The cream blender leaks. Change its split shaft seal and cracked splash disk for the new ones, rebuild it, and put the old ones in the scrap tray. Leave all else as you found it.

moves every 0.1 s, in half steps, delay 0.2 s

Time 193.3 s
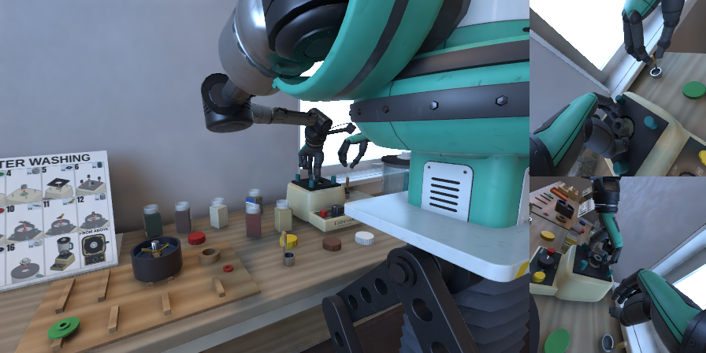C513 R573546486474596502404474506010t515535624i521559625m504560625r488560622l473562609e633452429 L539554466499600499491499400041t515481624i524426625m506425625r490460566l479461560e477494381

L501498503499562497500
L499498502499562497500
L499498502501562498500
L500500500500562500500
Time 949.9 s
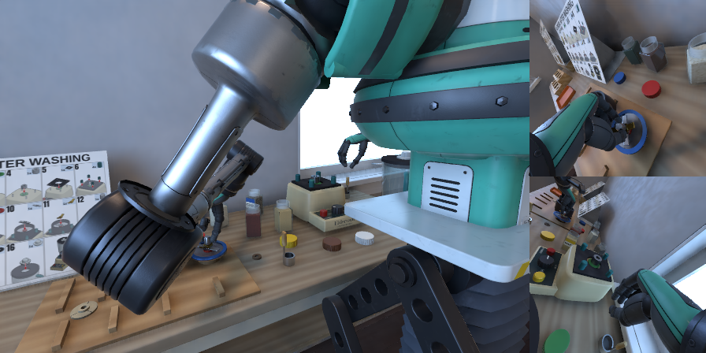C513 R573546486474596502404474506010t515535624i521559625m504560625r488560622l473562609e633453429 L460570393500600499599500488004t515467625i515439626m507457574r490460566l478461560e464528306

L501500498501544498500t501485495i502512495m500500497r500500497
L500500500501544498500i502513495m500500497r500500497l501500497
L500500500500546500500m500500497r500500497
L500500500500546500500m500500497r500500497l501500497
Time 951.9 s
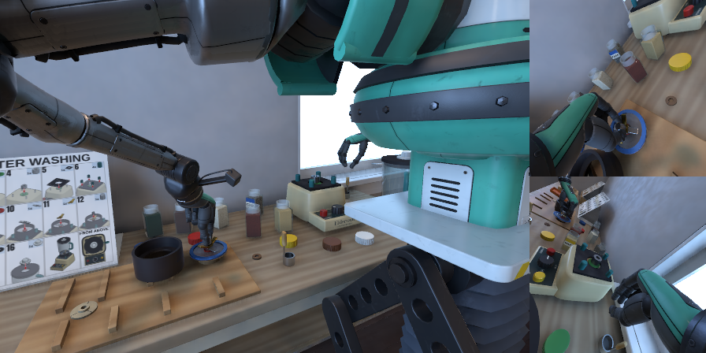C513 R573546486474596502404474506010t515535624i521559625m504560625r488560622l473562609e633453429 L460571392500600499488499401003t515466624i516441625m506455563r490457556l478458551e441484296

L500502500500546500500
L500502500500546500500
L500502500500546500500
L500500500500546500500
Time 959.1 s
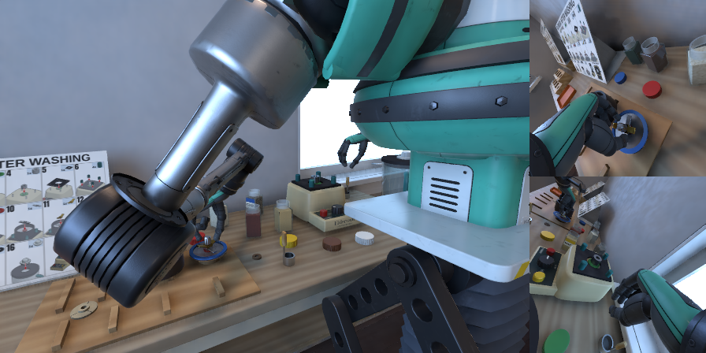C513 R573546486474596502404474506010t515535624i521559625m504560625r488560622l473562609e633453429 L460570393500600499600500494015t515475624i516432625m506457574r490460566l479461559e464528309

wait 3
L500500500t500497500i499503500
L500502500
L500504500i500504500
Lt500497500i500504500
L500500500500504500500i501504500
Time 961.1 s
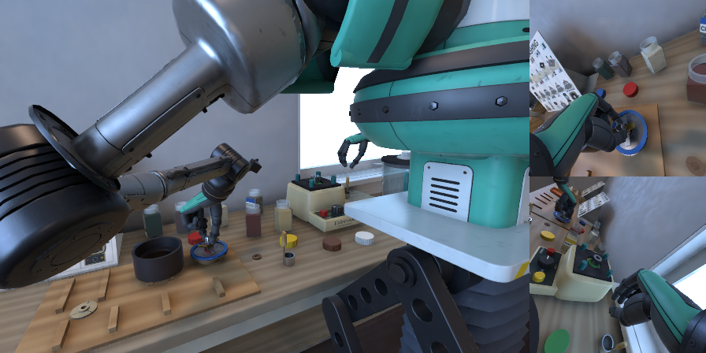C513 R573546486474596502404474506010t515535624i521559625m504560625r488560622l473562609e633453429 L461571393500600499577499436003t516468624i516443625m506457571r490460562l479461557e451510296

L500502500501546498500t499490497i501509497m500500497r500500497l500500498
L500502500500546500500t500489497i502511496m500500497l500500498
L498502499500544500500t500490497i502510497m500500497r500499498l500499498
L498502499499544497500t500488497i502511497m500500497
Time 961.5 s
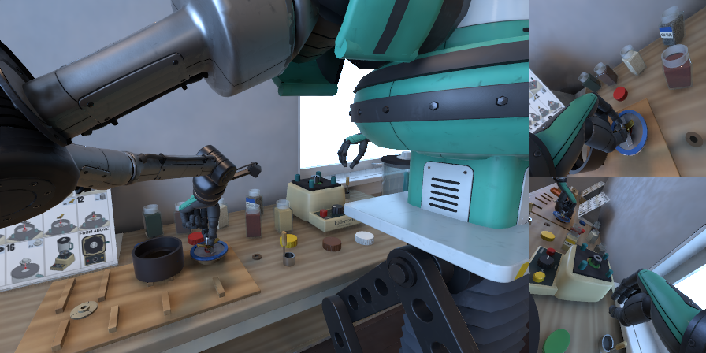C513 R573546486474596502404474506010t515535624i521559625m504560625r488560622l473562609e633453429 L461571393500600499552500415003t516468624i516443625m506456567r490460559l479461553e446498293

L498500499499544497500t500487496i502512496m500499498l500499499
L498502499500546500500t500486496i502513495m500499498r499499499l500499499
L498502499500546500500
L498502499500546500500r500499499l500499499
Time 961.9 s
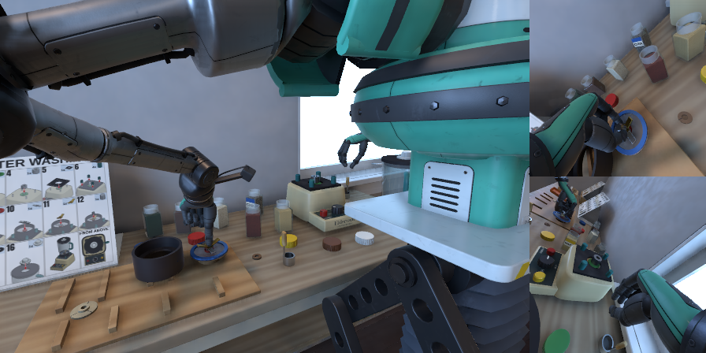C513 R573546486474596502404474506010t515535624i521559625m504560625r488560622l473562609e633453429 L461571392500600499524499403003t516468624i516443626m506456564r491459557l479459552e442488294

L498502499499544497500r500498499
L498500499498544499500
L498502499500544500500
L500502500500546500500
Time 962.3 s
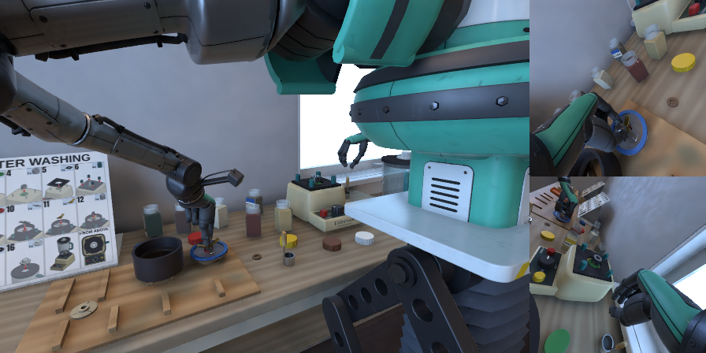C513 R573546486474596502404474506010t515535624i521559625m504560625r488560622l473562609e633453429 L461571392500600499492499400003t516467624i516443625m506455563r490458556l478458551e441483296

L500502500500546500500
L500502500498546499500
L500502500499546497500
L500500500499546497500
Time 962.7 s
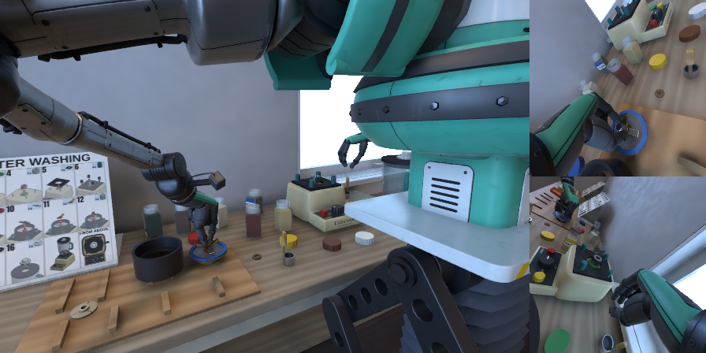C513 R573546486474596502404474506010t515535624i521559625m504560625r488560622l473562609e633453429 L460571392499600499462499408003t517468624i516443625m506455563r490457556l478458551e441486297

L500502500500546500500
L500502500500546500500
L500502500500546500500
L500502500500546500500
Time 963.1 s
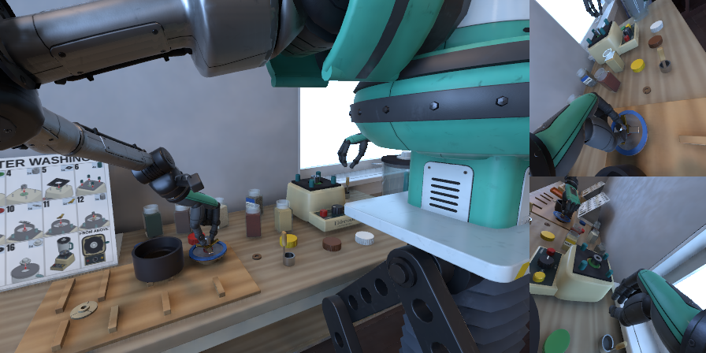C513 R573546486474596502404474506010t515535624i521559625m504560625r488560622l473562609e633453429 L460571392500600499435500424003t517468624i516443625m506455563r490457556l478458551e442493299

L500500500500546500500
L500502500498546499500
L500502500497546501500
L500502500499546502500
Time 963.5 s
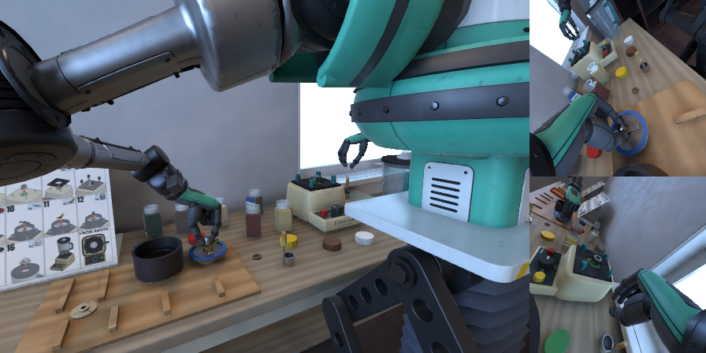C513 R573546486474596502404474506010t515535624i521559625m504560625r488560622l473562609e633453429 L460571392500600500414500449003t517468624i516443625m506455563r490457556l478458551e443500304

L500502500499546502500t498487496
L500502500500546500500
L499502502500544500500
L499502502499536502500
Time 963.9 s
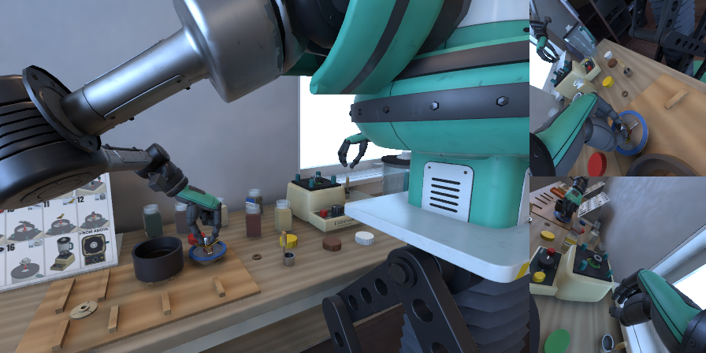C513 R573546486474596502404474506010t515535624i521559625m504560625r488560622l473562609e633453429 L460571392500600500402500478003t517467624i516443625m506455563r490457556l478458551e445506312

L499502502499526502500
L499502502499516502500
hold
hold
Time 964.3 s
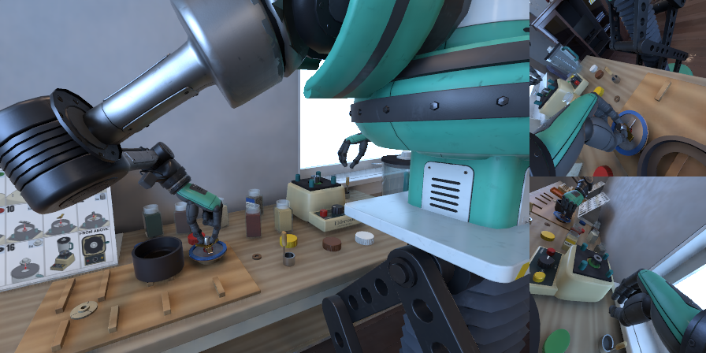C513 R573546486474596502404474506010t515535624i521559625m504560625r488560622l473562609e633453429 L460571392500600500400500501003t517467624i516443625m506455563r490457556l478458551e445508317

hold
L500500500500500500500t499494498i501507498
Lt501500500i500501500
Lt500501500i500499500
Lt500501500i500498500
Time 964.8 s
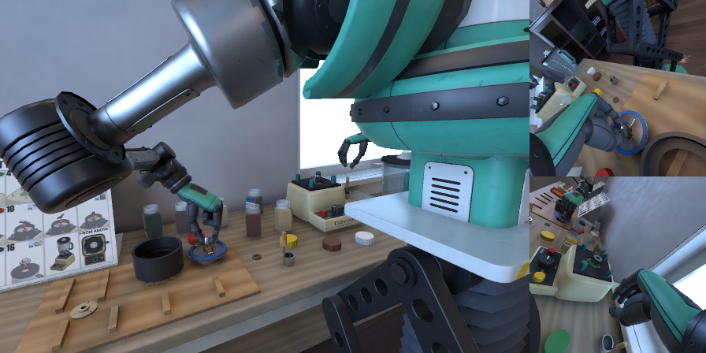C513 R573546486474596502404474506010t515535624i521559625m504560625r488560622l473562609e633453429 L460571392500600500400500503004t517468624i516442625m506455563r490457556l478458551e445508317

Lt500502500i500498500
Lt500503500i500497500
Lt499509500i499490500m500501504r500501504l500501503
Lt498510500i498488499
Lt497510501i498488500m500502505r500503504l501502506
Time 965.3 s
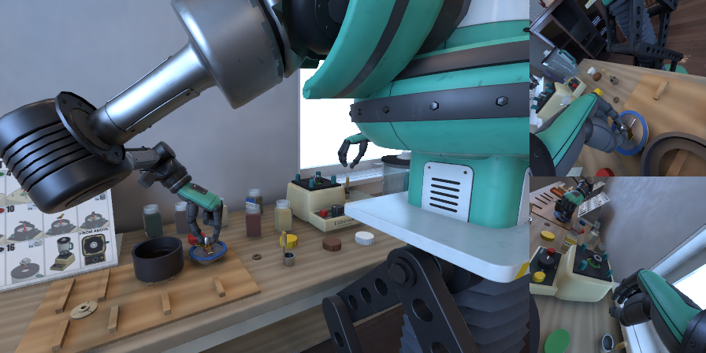C513 R573546486474596502404474506010t515535624i521559625m504560625r488560622l473562609e633453429 L460571392500600500400500503008t517470624i516439625m506456564r490458557l478459551e445508317

Lt498509501i499491500m500500506r500501505l500501503
L498502499t499505501i499495501m500500507r500501506l501501505
L497500501t500496500i500501501
L500494500500496500500t501487498i501509499m500499500r500499500l501500500
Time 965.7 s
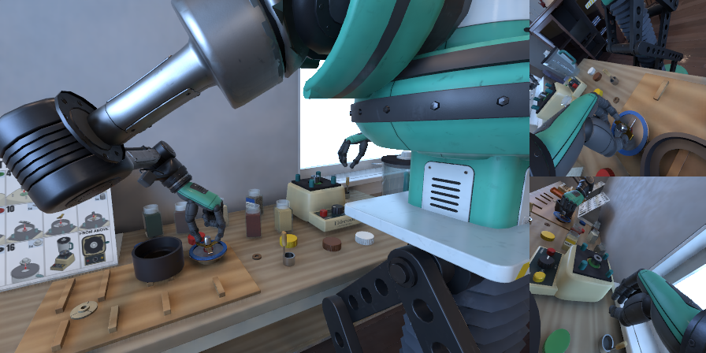C513 R573546486474596502404474506010t515535624i521559625m504560625r488560622l473562609e633453429 L460571392500600500400500503021t514479624i515429624m507457572r490460564l478460557e445508317

L500490500500490500500t502485497i502512498m500500497r500500497l500500497
L501490498500478500500t501488497i501511497m500500497r500500497
L500494500500464500500t500507502i499495502m500500502r500500502l500500502
L500498500500454500500t499511502i499493502m500500502r500500502l500500502
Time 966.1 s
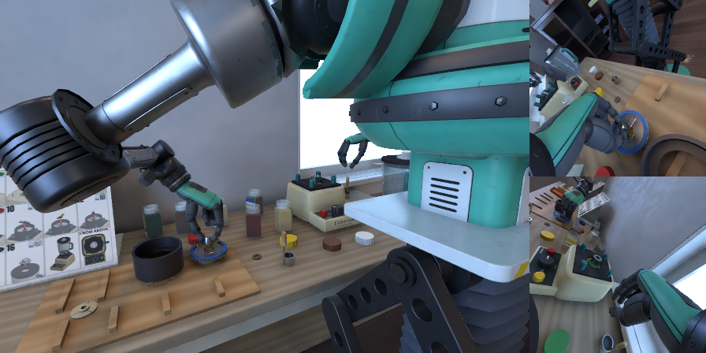C513 R573546486474596502404474506010t515535624i521559625m504560625r488560622l473562609e633453429 L460569392500600499400500492004t516466622i516438624m507457570r490460563l479461556e445507315

L498498499500448500500t499511502i499493502m500500502r500500502
L498500499500446500500t500503500i500498500m499500502r500500501l500500501
L501500498500446500500
L502498501500446500500t500498500i500501500r500500501
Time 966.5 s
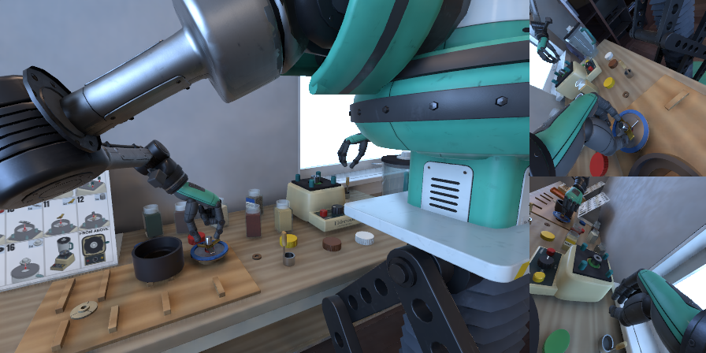C513 R573546486474596502404474506010t515535624i521559625m504560625r488560622l473562609e633453429 L460569392500600499408500462018t515477625i515431626m506457573r490460565l479461559e444502307

L500498500502448501500t500499500
L500500500502448501500
L499500497502446501500
L501500498500446500500
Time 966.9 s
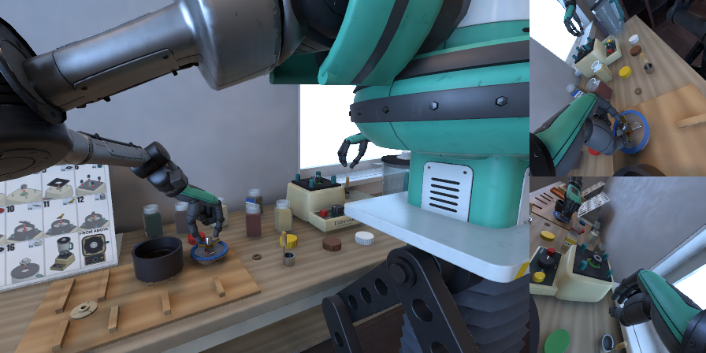C513 R573546486474596502404474506010t515535624i521559625m504560625r488560622l473562609e633453429 L460569392500600499428499430016t515475624i515431626m506457574r490460566l479461559e442494300

L500500500500446500500
L500500500500446500500
L500500500500446500500
L501500498500448500500
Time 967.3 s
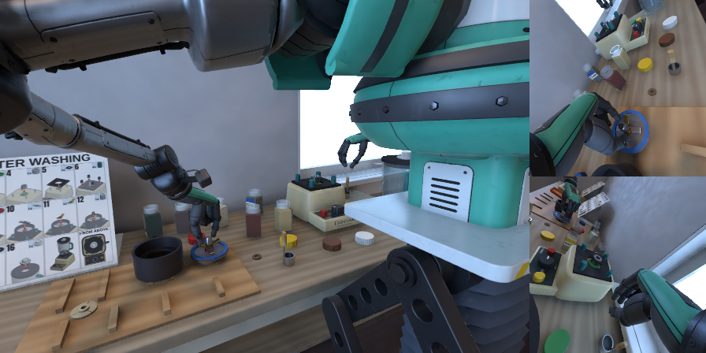C513 R573546486474596502404474506010t515535624i521559625m504560625r488560622l473562609e633453429 L460569392500600499459499409016t515475624i515431626m506457574r490460566l479461559e441485297

L501500498500448500500
L500498500500446500500
L499498502502444501500
L501498503502446501500
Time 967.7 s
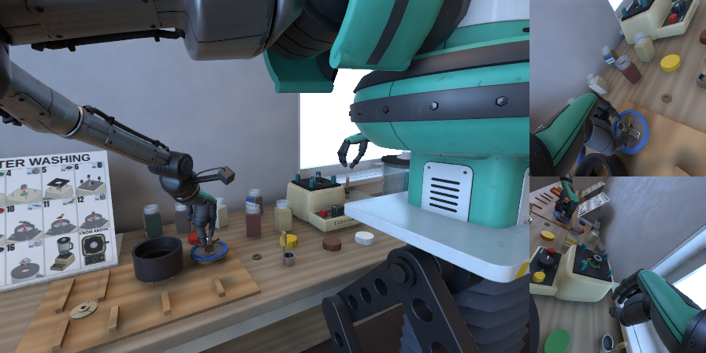C513 R573546486474596502404474506010t515535624i521559625m504560625r488560622l473562609e633453429 L461569392501600499494499400016t515475624i515431626m506457574r490460566l479461559e440482296

L499498502502446501500
L497498501499446502500
L500500500499444502500e516556499
L500500500500446500500e519564501
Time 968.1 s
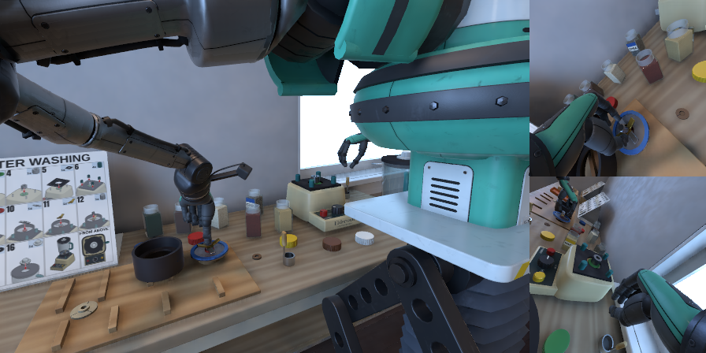C513 R573546486474596502404474506010t515535624i521559625m504560625r488560622l473562609e633453429 L460569393500600499532499405016t515475624i515431626m506457574r490460566l479461559e442488295

L500500500500446500500e524570504
L501504498499446502500
L502498501499446502500
L503500499499446502500
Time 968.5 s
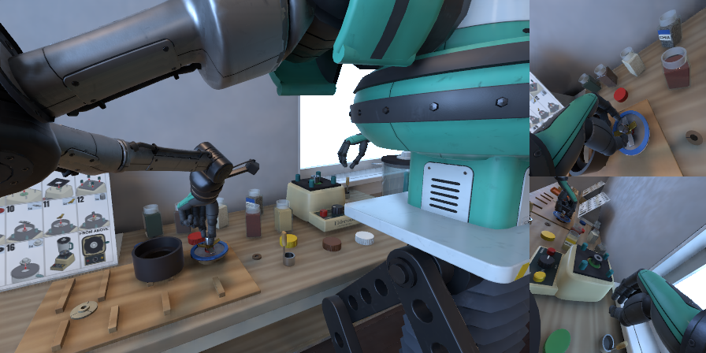C513 R573546486474596502404474506010t515535624i521559625m504560625r488560622l473562609e634453428 L460569393500600500565500424016t515475624i515431626m506457574r490460566l479461559e446502295

L503500499499448502500
L502500501500448500500
L502502501500446500500
L500504500497448501500
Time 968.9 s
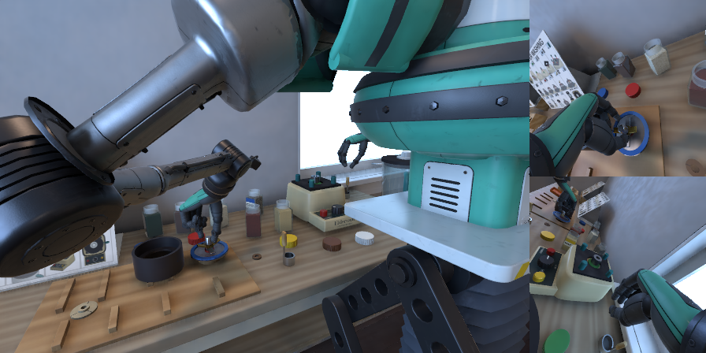C513 R573546486474596502404474506010t515535624i521559625m504560625r488560622l473562609e633453429 L461569393500600500588500453016t515475624i515431626m506457574r490460566l479461559e454516300

L502502501497450501500e532546542
L500502500499458502500
L501504498499470502500
L501502498500482500500
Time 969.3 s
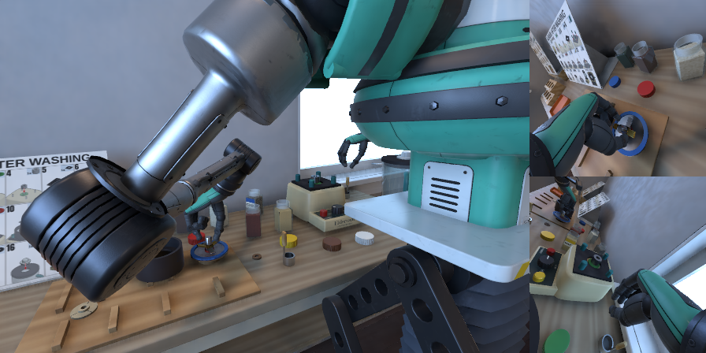C513 R573546486474596502404474506010t515535624i521559625m504560625r488560622l473562609e633453428 L461570393500600500599500489016t515475624i515431626m506457574r490460566l479461559e460525307

hold
hold
L500500500
hold
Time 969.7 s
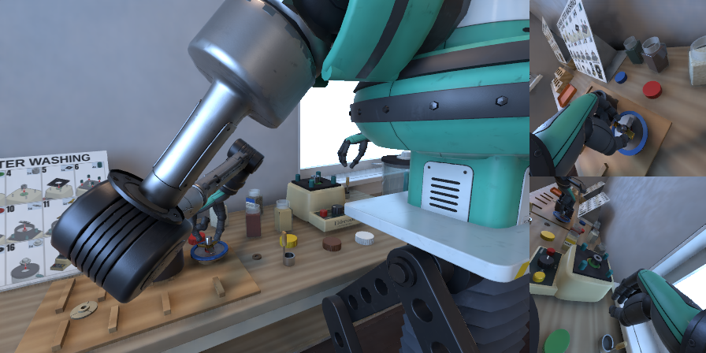C513 R573546486474596502404474506010t515535624i521559625m504560625r488560622l473562609e633453429 L461570393500600500600500494016t515475624i515431626m506457574r490460566l479461559e462527309

hold
L501502498t500495500i500506500
L503504499
L504504498i500507499
Lt500496500i501507499
L500500500500502500500t500496500
L500500500500508500500t500496500i500499500
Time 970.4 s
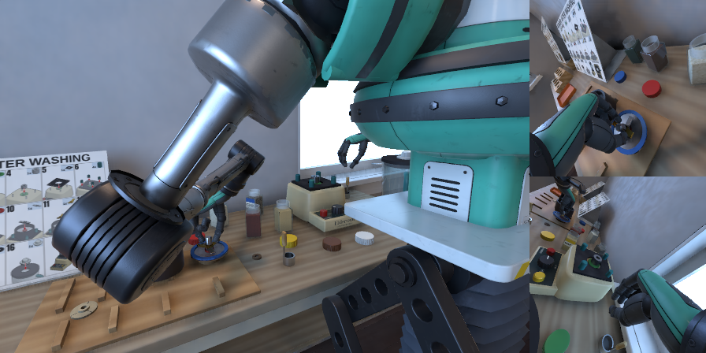C513 R573546486474596502404474506010t515535624i521559625m504560625r488560622l473562609e633453429 L461571393500600500600500494008t515470624i515438625m506457574r490460566l479461559e463527309

L500500500500520500500t500500499i500501500
L500500500500532500500t500495498i500506498m500500499r500500499
L500500500500540500500t501490497i502513496m501500497r500500497l500500497
L500500500500542500500t501486496i502515495l501500497
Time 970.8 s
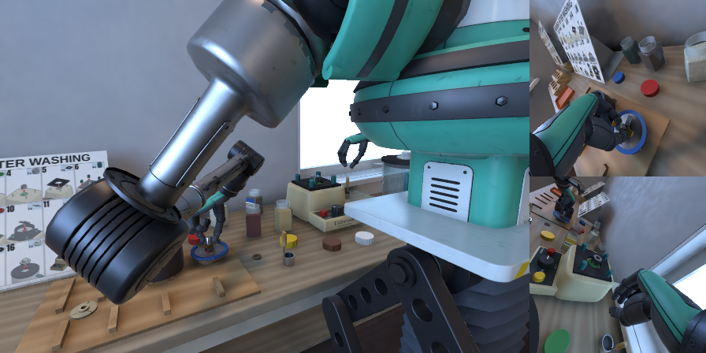C513 R573546486474596502404474506010t515535624i521559625m504560625r488560622l473562609e633453429 L461571393500600500599500485005t515468624i516439626m506457574r490460566l479461559e460525306

L501500498500544500500m500500497r500500497
L501500498500546500500t500492498i501509497m500500497r500500497l501499498
L501502498501546498500t500493498i501507498m500500497r500500497l500500498
L500502500501544498500t499495498i501505498m500500497r500500497l500500498
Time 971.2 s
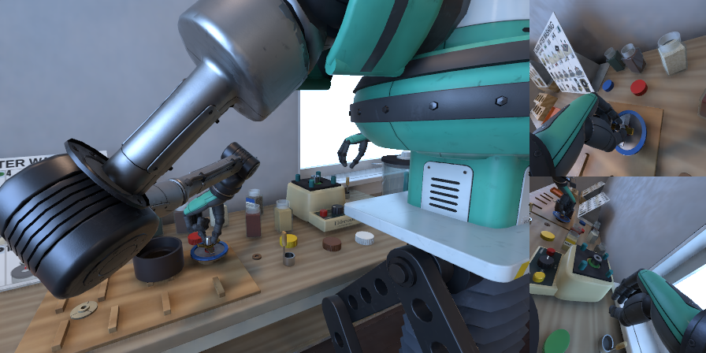C513 R573546486474596502404474506010t515535624i521559625m504560625r488560622l473562609e633453429 L461571393500600499590500456002t516467624i516442625m506457571r490460562l479461556e454517300

L498502499500544500500t499493498i501507498m500500497r500500497l500500498
L498502499498546499500t500491497i502508497m500500497l500499498
L498500499499546497500t500490497i502510497m500500497r500499498l500499498
L498500499501546498500t500489497i502511496m500500497
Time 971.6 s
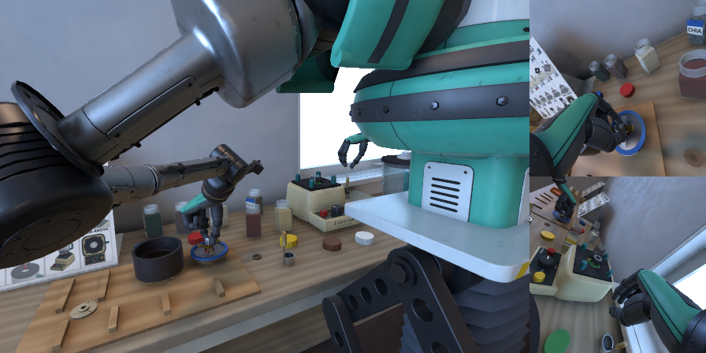C513 R573546486474596502404474506010t515535624i521559625m504560625r488560622l473562609e633453429 L461571393500600499569500427003t516467624i516442625m507456566r490460558l479460553e449506296

L498502499501544498500t500487497i501512496m500499498l500499499
L498502499500544500500t500487496m500499498r499499499l500499499
L498502499500544500500
L497502501500546500500r500499499
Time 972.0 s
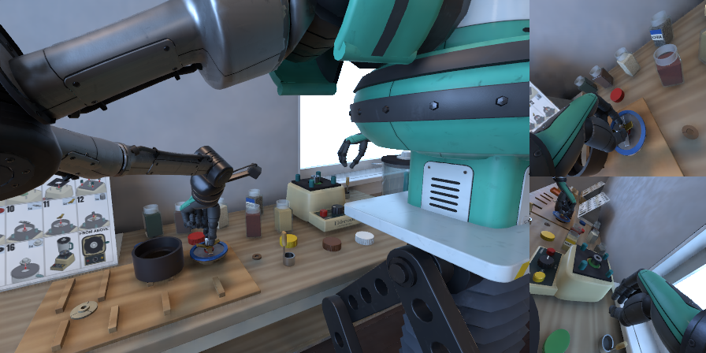C513 R573546486474596502404474506010t515535624i521559625m504560625r488560622l473562609e633453429 L461571392500600499546499411002t516466624i516442625m507456564r490459557l479459552e444494294

L497502501501546498500
L497500501501544498500
L498500499498544499500
L497502501498546499500
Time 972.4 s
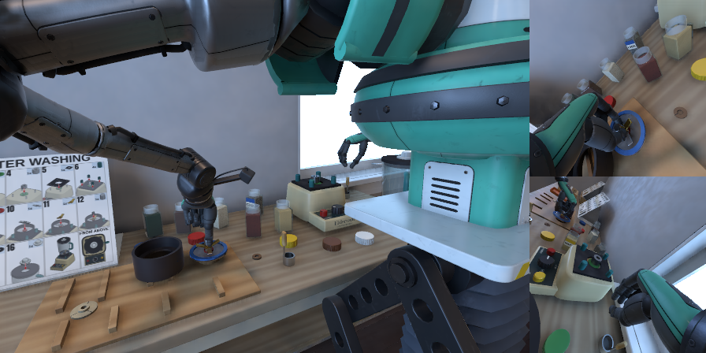C513 R573546486474596502404474506010t515535624i521559625m504560625r488560622l473562609e633453429 L461571392500600500516500401002t516466624i516443625m507455563r490458556l478458551e441485295

L497502501500546500500
L497500501501544498500
L498502499500544500500
L497502501500546500500
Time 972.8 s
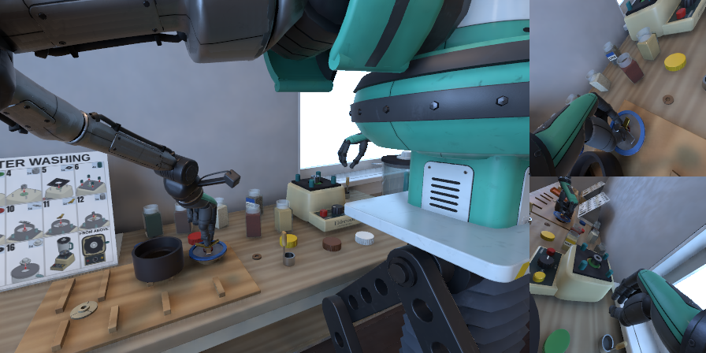C513 R573546486474596502404474506010t515535624i521559625m504560625r488560622l473562609e633453429 L461571392500600499484499401002t516466624i516443625m507455563r490458556l478458551e440483296

L499502502500546500500
L499500502498546499500
L499502502498546499500
L499502502499546497500
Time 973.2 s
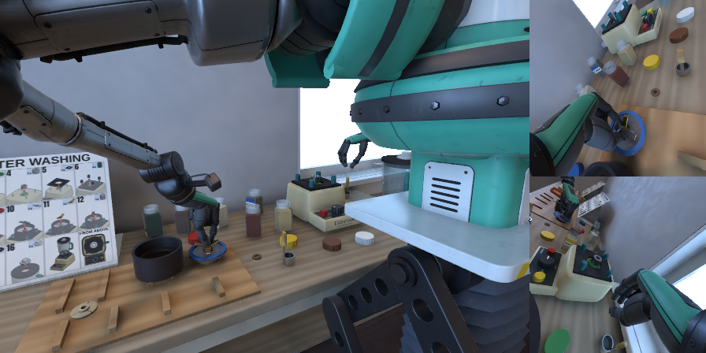C513 R573546486474596502404474506010t515535624i521559625m504560625r488560622l473562609e633453429 L461571392499600499454499411002t517466624i516443625m507455563r490458556l478458551e441487298

L500502500501546498500t497488496r499499499
L500502500500546500500
L502500501499548502500
L501500503498548499500
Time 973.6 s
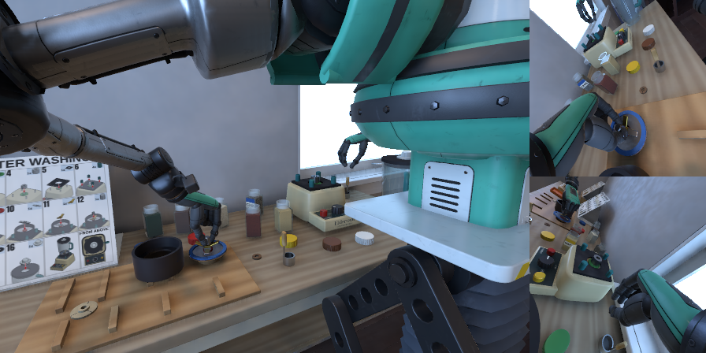C513 R573546486474596502404474506010t515535624i521559625m504560625r488560622l473562609e633453429 L461571392500600500429500430002t518466624i516443625m507455563r490457556l478458551e442494300

L499502502498546499500
L500504500498546499500
L500502500499546502500
L499502502499546502500t496488496i502512495
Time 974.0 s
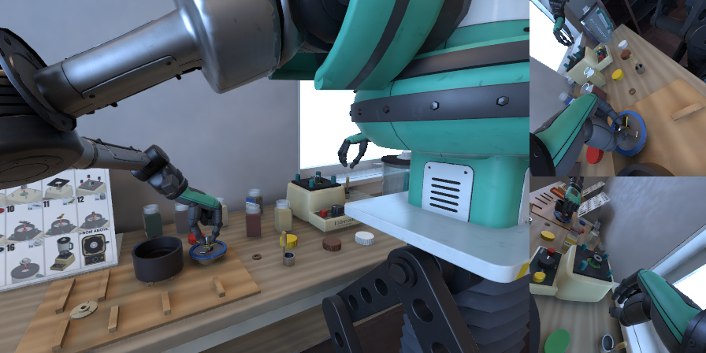C513 R573546486474596502404474506010t515535624i521559625m504560625r488560622l473562609e633453429 L460571392500600500410500455002t517466624i516442625m507455563r490457556l478458551e443501306

L499502502497546501500
L502502501497544501500
L501502503497538501500
L502502501499528502500
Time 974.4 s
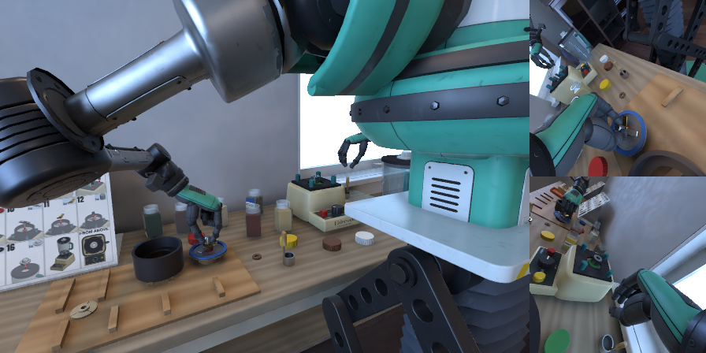C513 R573546486474596502404474506010t515535624i521559625m504560625r488560622l473562609e633453429 L460571392500600500401500485002t517466624i516442625m507455563r490457556l478458551e444506313

L499500502500516500500
hold
L500502500
hold
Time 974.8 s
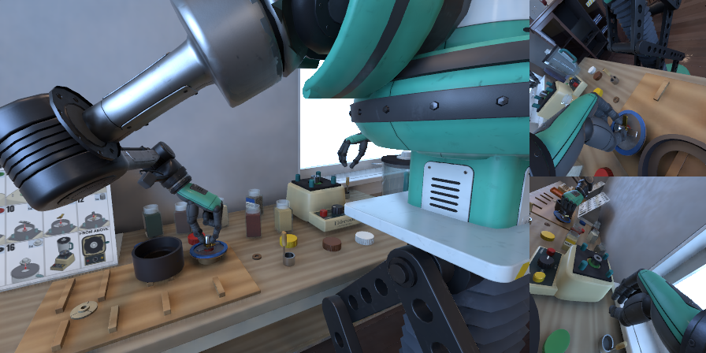C513 R573546486474596502404474506010t515535624i521559625m504560625r488560622l473562609e633453429 L460571392500600500400500502002t516466624i516442625m507455563r490457556l478458551e445507316

hold
hold
L501502498
hold
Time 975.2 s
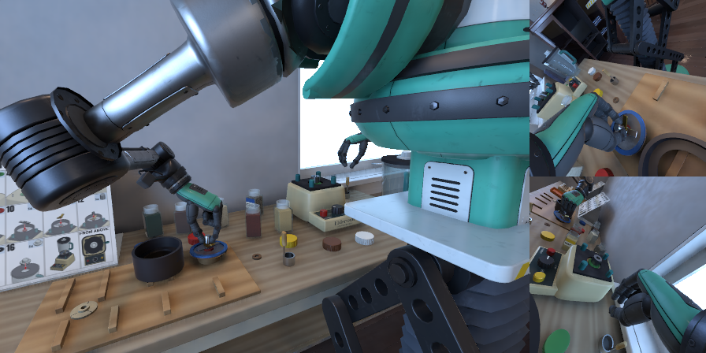C513 R573546486474596502404474506010t515535624i521559625m504560625r488560622l473562609e633453429 L460571392500600500400500502002t516466624i516442625m507455563r490457556l478458551e445507316

L501502496
hold
hold
Lt499493498i502508497
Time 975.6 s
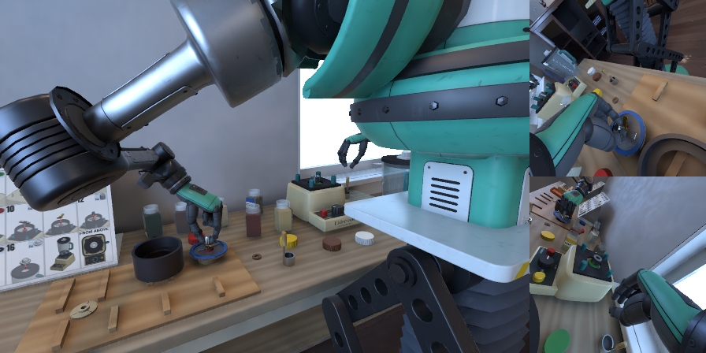C513 R573546486474596502404474506010t515535624i521559625m504560625r488560622l473562609e633453429 L460571391500600500400500502002t514466623i516442625m507455563r490457556l478458551e445507316

Lt500497499i501505499
Lm500500501r500500501l500500501
Li500504499m500500502
Lt500495499r500500502
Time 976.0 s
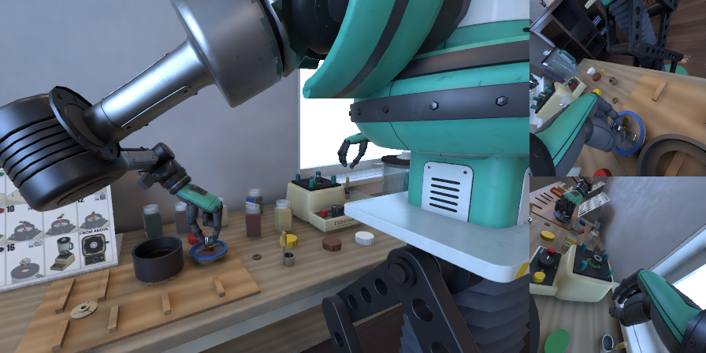C513 R573546486474596502404474506010t515535624i521559625m504560625r488560622l473562609e633453429 L460571391500600499400500502003t513467624i516443625m507455563r490457556l478458551e445507316

hold
L500500500t500497499i500502499r500501500
Lt500500499i501500500m500500499r500500499
Lt500501500i500499500
Lt500502500i500498500
Lt500502500i499498500
Lt500503500i500497500
Lt500505500i499493500m500500502r500501502l500500501
